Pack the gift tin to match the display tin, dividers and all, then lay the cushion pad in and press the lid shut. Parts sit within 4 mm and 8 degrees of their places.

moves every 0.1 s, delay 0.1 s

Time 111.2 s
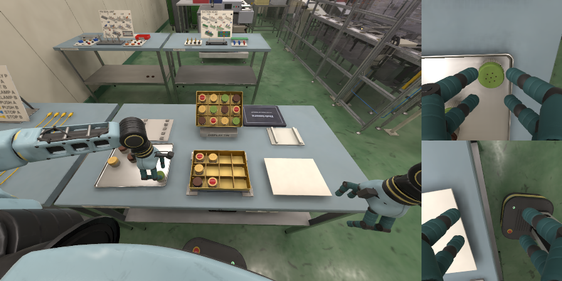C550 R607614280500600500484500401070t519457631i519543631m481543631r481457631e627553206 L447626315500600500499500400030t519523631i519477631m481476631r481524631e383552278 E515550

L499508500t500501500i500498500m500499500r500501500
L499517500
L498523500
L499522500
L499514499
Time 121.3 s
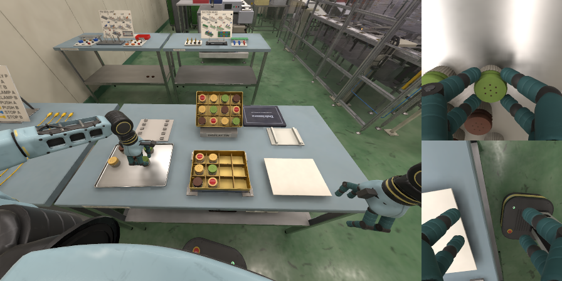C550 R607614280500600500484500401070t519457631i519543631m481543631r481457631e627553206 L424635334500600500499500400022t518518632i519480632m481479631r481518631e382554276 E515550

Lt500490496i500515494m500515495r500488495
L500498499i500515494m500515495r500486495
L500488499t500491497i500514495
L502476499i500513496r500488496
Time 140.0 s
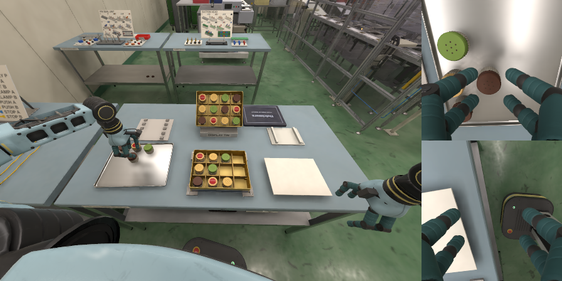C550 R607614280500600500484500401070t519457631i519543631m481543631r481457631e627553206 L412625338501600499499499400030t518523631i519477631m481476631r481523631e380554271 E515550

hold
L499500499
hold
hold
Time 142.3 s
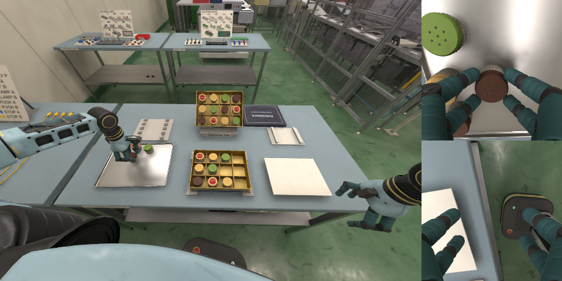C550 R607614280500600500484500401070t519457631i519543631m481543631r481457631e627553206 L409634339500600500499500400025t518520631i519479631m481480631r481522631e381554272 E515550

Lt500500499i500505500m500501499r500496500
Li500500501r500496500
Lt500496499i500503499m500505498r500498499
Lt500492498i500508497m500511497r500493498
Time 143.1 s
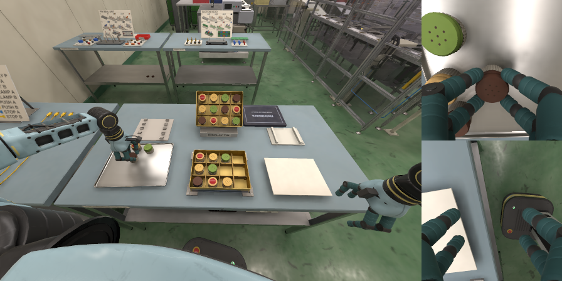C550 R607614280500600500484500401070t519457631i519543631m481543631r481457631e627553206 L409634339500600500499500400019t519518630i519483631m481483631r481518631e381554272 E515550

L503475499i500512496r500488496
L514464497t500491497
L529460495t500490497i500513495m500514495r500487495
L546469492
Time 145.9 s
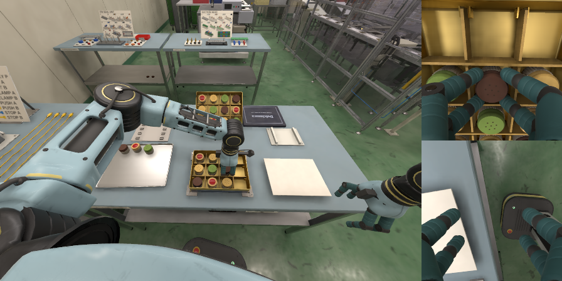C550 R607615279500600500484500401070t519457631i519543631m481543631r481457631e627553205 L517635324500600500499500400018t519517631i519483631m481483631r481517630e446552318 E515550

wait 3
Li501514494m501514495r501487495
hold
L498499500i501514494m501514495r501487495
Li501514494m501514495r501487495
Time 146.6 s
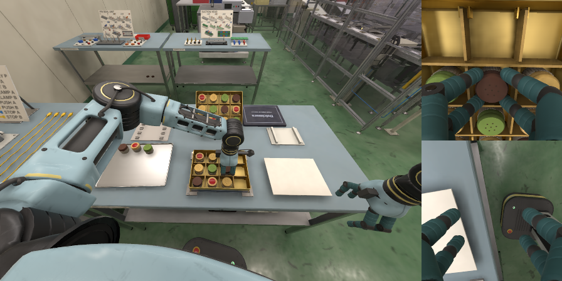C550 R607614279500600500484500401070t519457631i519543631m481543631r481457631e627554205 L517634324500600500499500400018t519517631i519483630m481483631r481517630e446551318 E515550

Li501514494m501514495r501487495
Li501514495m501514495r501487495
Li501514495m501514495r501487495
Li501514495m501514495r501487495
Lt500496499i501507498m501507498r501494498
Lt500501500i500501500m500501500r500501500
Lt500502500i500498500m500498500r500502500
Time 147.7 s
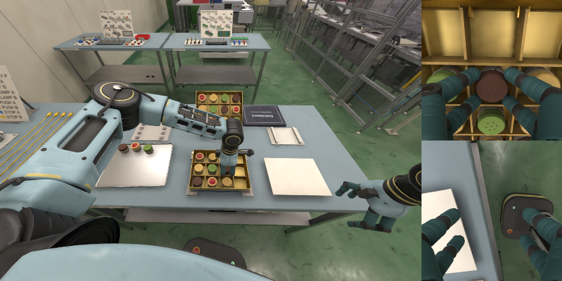C550 R607614279500600500484500401070t519457631i519543631m481543631r481457631e627554205 L517634324500600500499500400027t519522631i519479631m481479631r481522631e446551318 E515550

Lt500501500
L499499499i500499500
L499497499
L498490499
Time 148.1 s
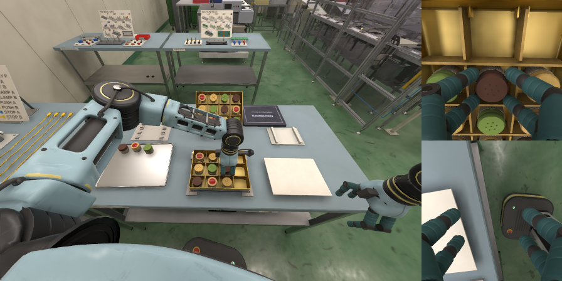C550 R607614279500600500484500401070t519457631i519543631m481543631r481457631e627554205 L517634324500600500499500400029t519523631i519478631m481478631r481522631e446551318 E515550

L495480500
L484473503i500499500r500501500
L465473507t499501500
L448479512
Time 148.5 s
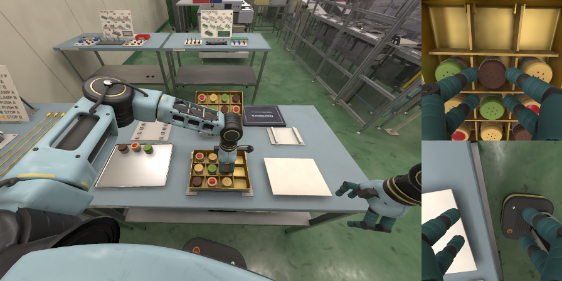C550 R607614279500600500484500401070t519457631i519543631m481543631r481457631e626554205 L514628325500600500499500400030t519523631i519477631m481477631r481523631e443548318 E515550

L436488514e443490489
L431495515e441492484
L430498515
L430500515
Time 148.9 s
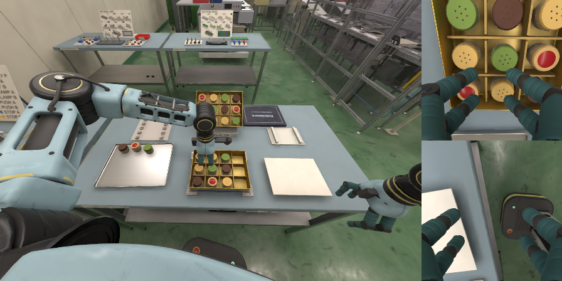C550 R607614279500600500484500401070t519457631i519543631m481543631r481457631e627553205 L493623329501600500499500400031t518524631i519477631m481477631r481523631e424544314 E515550

L430500515
L430501515
L430500515e455504467
L429500516e460504466
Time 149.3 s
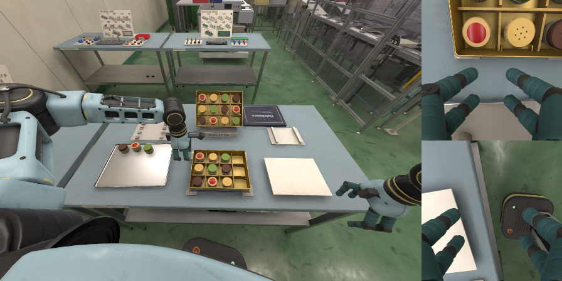C550 R607613279500600500484500401070t519457631i519543631m481543631r481457631e627554205 L470623335501600500499500400031t518524631i519477631m481477631r481523631e405545304 E515550

L429500516
L430501515
L430501515
L430500515
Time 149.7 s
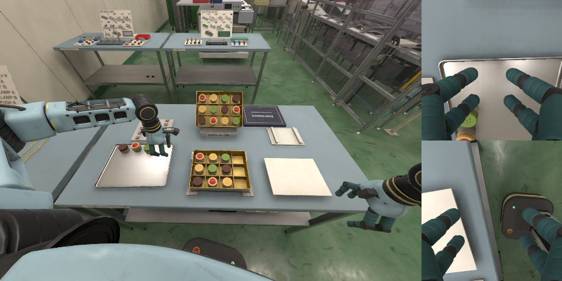C550 R607614279500600500484500401070t519457631i519543631m481543631r481457631e627554205 L446623340501600500499500400031t518524631i519477631m481477631r481523631e392548292 E515550

L430500515
L430500516
L430501515
L430501515
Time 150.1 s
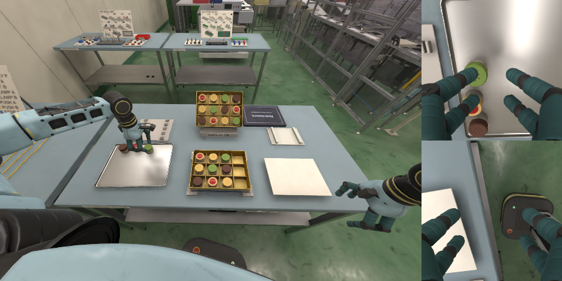C550 R607614280500600500484500401070t519457631i519543631m481543631r481457631e627554206 L422624346501600500499500400031t518524631i519477631m481477631r481523631e385551282 E515550

L431501515
L438503513
L451506511
L468508507
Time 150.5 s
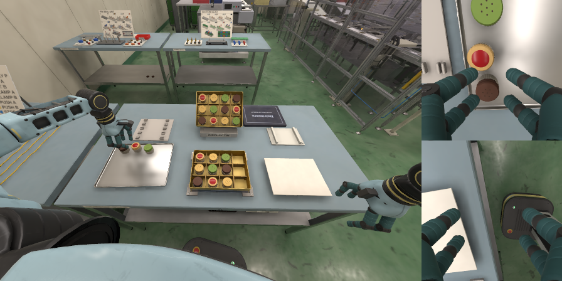C550 R607614280500600500484500401070t519457631i519543631m481543631r481457631e627553206 L400624351501600500499500400031t518524631i519477631m481477631r481523631e383552278 E515550

L483506503
hold
hold
hold
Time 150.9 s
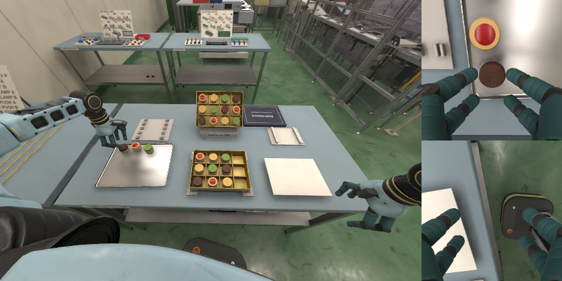C550 R607614279500600500484500401070t519457631i519543631m481543631r481457631e627553206 L393626352500600500499500400031t518524631i519477631m481477631r481523631e383553278 E515550

hold
hold
hold
L501499499
L502499498
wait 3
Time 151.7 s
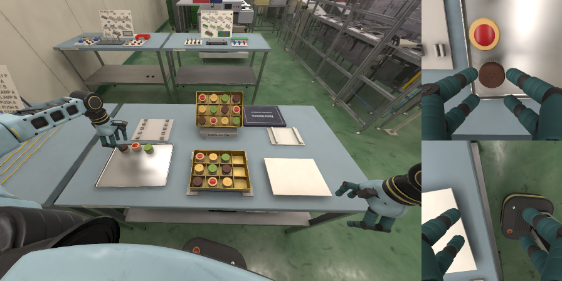C550 R607614279500600500484500401070t519457631i519543631m481543631r481457631e627553206 L394626352500600500499500400031t518524631i519477631m481477631r481523631e383553278 E515550

L499508499t500501500i500499500m500498500r500501500
L499517499
L499523499m500499500
L499521499
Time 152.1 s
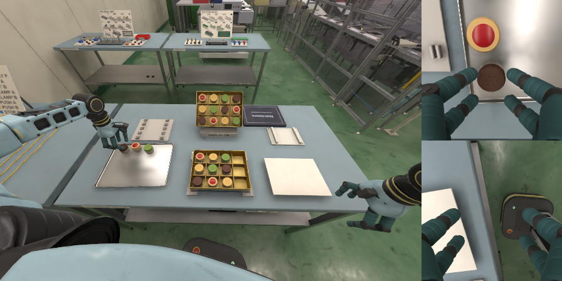C550 R607614280500600500484500401070t519457631i519543631m481543631r481457631e627553206 L393630352500600500499500400032t518524631i519476631m481476631r481524631e384553279 E515550

L500514499
hold
L500501499
hold
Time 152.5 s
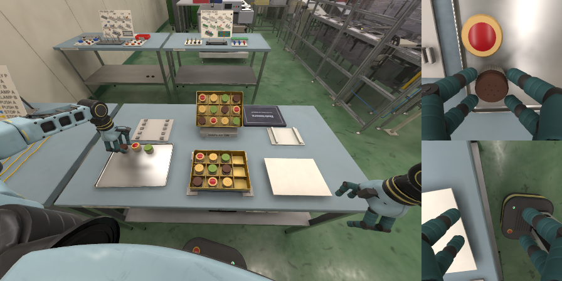C550 R607614279500600500484500401070t519457631i519543631m481543631r481457631e627553206 L393635352500600500499500400033t518525631i519476631m481476631r481524631e384554280 E515550

hold
Lt500495500i500505500m500505500r500496500
hold
Lt500495500i500505500m500505500
Lt500495500i500505500m500505500r500496500
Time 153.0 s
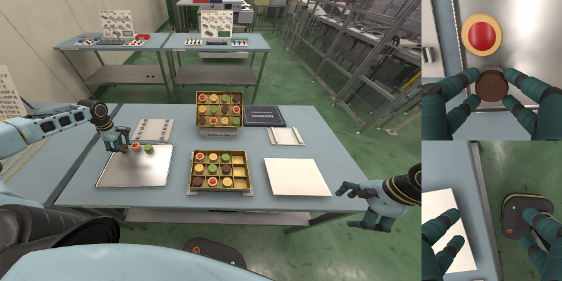C550 R607614279500600500484500401070t519457631i519543631m481543631r481457631e627553206 L393635352500600500499500400025t518521631i519479631m481479631r481521631e384554280 E515550

Lt500499500i500501500m500502500
Lt500499499i500502499m500502499r500499500
Lt500495498i500507497m500508497r500494498
Lt500491497i500513495m500513495r500489496
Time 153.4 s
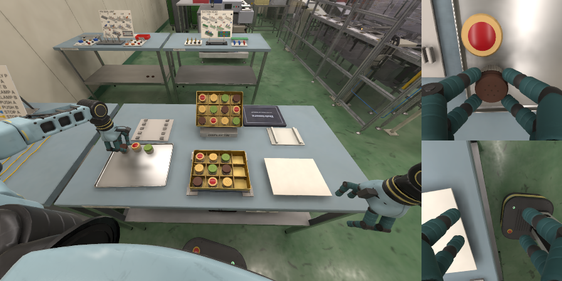C550 R607614280500600500484500401070t519457631i519543631m481543631r481457631e627553206 L393635352500600500499500400023t518519631i519481631m481480631r481520631e384554280 E515550

L500494499t500493498i500510497m500511497r500490497
L500483499
L507470498m500509497r500493498
L519461497501500500500
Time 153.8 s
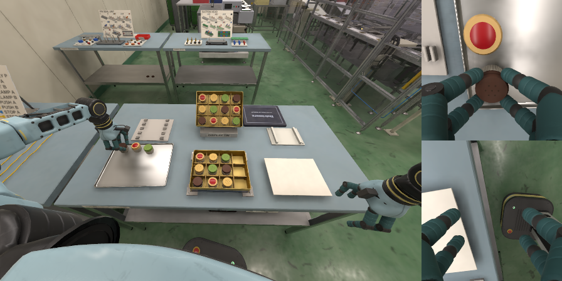C550 R607614279500600500484500401070t519457631i519543631m481543631r481457631e627553205 L393632352500600500499500400019t519518631i519483630m481482631r481518630e384553279 E515550

L535463495t500493498i500510497m500511496r500491497
L550474494502500500500t500492497i500511496m500512495r500489496
L561486492502500500500t500491497i500513496m500513495r500488496
L566495491502500500500
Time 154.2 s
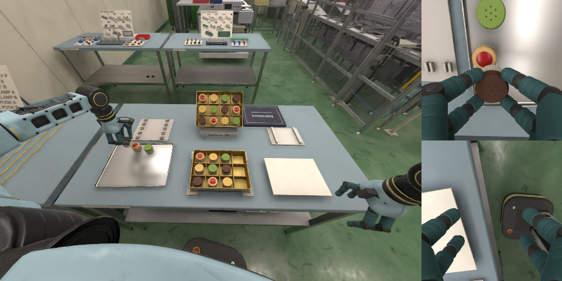C550 R607614280500600500484500401070t519457631i519543631m481543631r481457631e627554206 L406620351500600502499502400018t519517630i519483630m481483630r481518630e383552278 E515550

L567498491502500500500
Re501500500 L567499491502500499500e513494523
L568499491502500499500e516492526
L568499491502501499500
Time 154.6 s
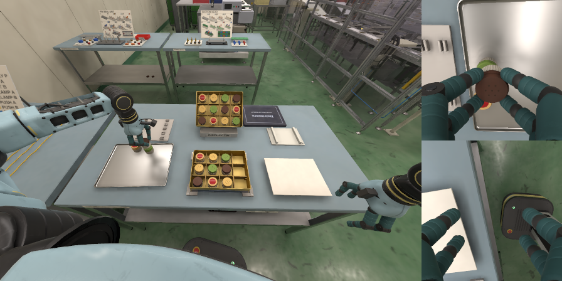C550 R607614279500600500484500401070t519457631i519543631m481543631r481457631e627554206 L429620348499600505500505400018t519517630i519483631m481483630r481518630e386551283 E515550

L568500491502501499500
L567500491502500499500
L567500491503500499500
L567499491503500499500e536494534
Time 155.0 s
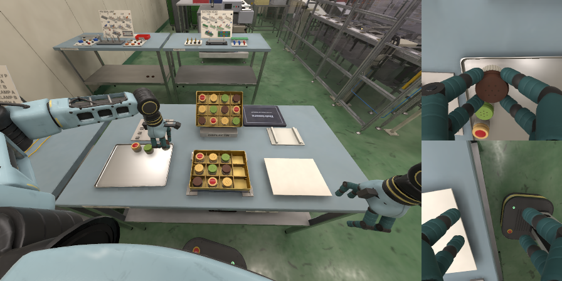C550 R607614279500600500484500401070t519457631i519543631m481543631r481457631e627554206 L452620346499600507499507400018t519517630i519483631m481483630r481518630e393549293 E515550

L567500491503500499500e541493534
L567500491e546494533
L567500491502500499500e548496530
L567500491502500499500
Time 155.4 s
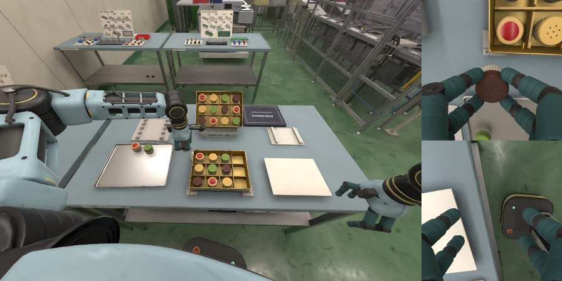C550 R607614279500600500484500401070t519457631i519543631m481543631r481457631e627553205 L475620344499599510499510401018t519517630i519483631m481483630r481518630e406547305 E515550

L567499492503500499500
L567499492503501499500
L567499491503501499500e559502516
L567500491503501499500e560501511
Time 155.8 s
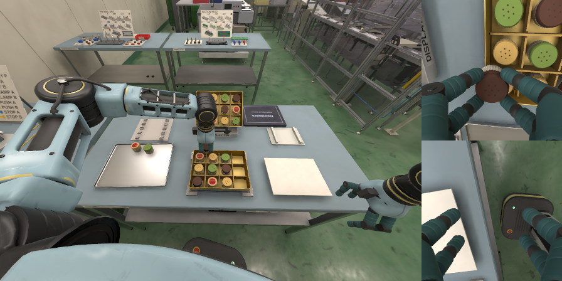C550 R607614279500600500484500401070t519457631i519543631m481543631r481457631e627554205 L499619342499599513499513401018t519517630i519483631m481483630r481518630e425546314 E515550

L566500491503500498500e560501506
Re500501501 L565501491503500498500
L558505492t499492497i501512495m501513495r501488495
L546513494502500499500
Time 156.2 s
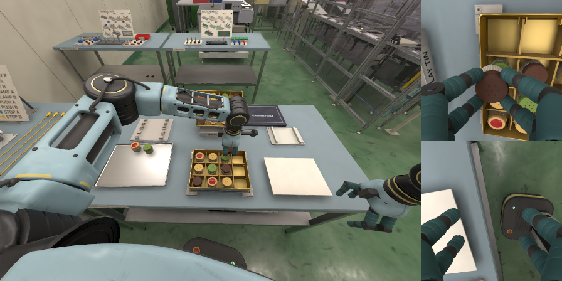C550 R607614279500600500484500401070t519457631i519543631m481543631r481457631e627554205 L522619339499599516499516401018t519517630i519483631m481483630r481518630e446547317 E515550

L530524496i501513495m501513495r501488495
L515530498i501513495m501513495r501488496
L504530499i501512495m501513495r501488496
L499526500i501512495m501513495r501488496
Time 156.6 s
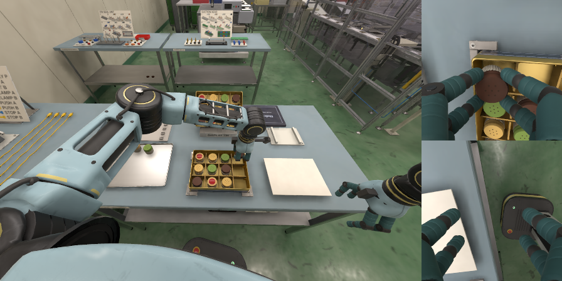C550 R607614279500600500484500401070t519457631i519543631m481543631r481457631e626554205 L532628338499599517499517401018t519517630i519483630m481483630r481518630e459552316 E515550

L498517500i501512496m501513496r501488496
Li501512496m501513496r501488496
L499503499i501512496m501513496r501488496
Li501513496m501513495r501488496
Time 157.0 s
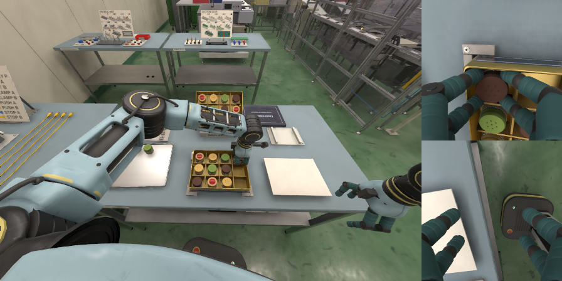C550 R607614279500600500484500401070t519457631i519543631m481543631r481457631e627554205 L532634338500599517499517401018t519517630i519483630m481483631r481518630e460556316 E515550

Li501513496m501513495r501488496
Li502513495m502513495r501488496
Lt499494498i502511496m502511496r502490497
Li502511496m502511496r502490497
L498499500i502510496m502511496r502490497
Li502510496m502511496r502490497
Li502510496m502511496r502490497
L498499499i502510496m502511496r502490496
Li502510496m502511496r502490496
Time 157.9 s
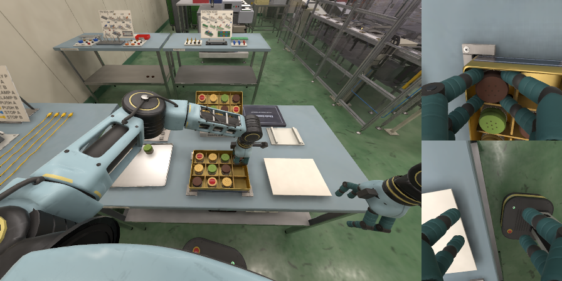C550 R607614279500600500484500401070t519457631i519543631m481543631r481457631e627554205 L532634338500599517499517401019t519518630i519483630m481483631r481518630e460556316 E515550

Li502510497m502511496r502490497
Lt500495499i501508498m501508497r501492498
Lt500498499i500503499m500503499r500497499
Lt500501500i500499500m500499500r500501500
Lt500503500i500497500m500497500r500503500
Lt500503500i500497500m500496500r500503500
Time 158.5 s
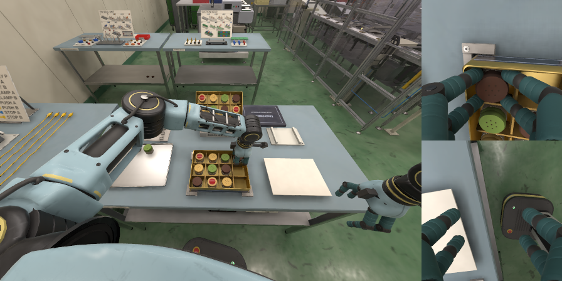C550 R607614279500600500484500401070t519457631i519543631m481543631r481457631e627554205 L532634338500599517499517401020t519519630i519482631m481482631r481519630e460556316 E515550

Li500497500m500497500
hold
hold
L499499500i500498500m500497500r500499500
